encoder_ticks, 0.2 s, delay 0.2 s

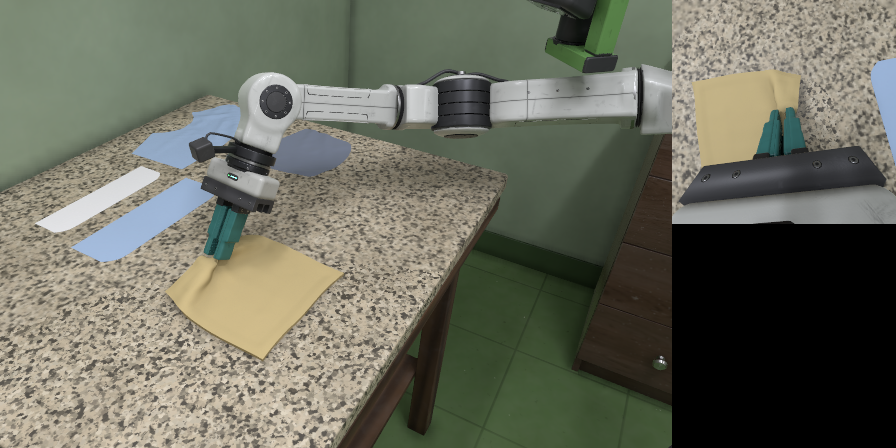R joints -54 76 -61 46 -102 72 -42, 396 731 804, -34 43 -84, 73 68 5, 8. Torso joints 208. Camera -249 731 1286, 79 -21 -57, -25 -97 2
1436,2909,1359,2570,890,2872,1569,8,208

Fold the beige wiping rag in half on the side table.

1480,2916,1327,2718,843,2865,1664,7,208
